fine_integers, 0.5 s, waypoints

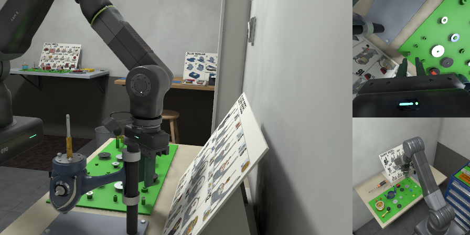R 595 -152 61, 0 0 -100, -77 63 0, 21. Base. Camera 747 -768 373, -13 96 -25, 99 15 5
59460,-15201,6109,13406,-28364,-11,2106,0,0,0

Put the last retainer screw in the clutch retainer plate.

59903,-15668,2657,13422,-28376,6,2106,-7,1,1
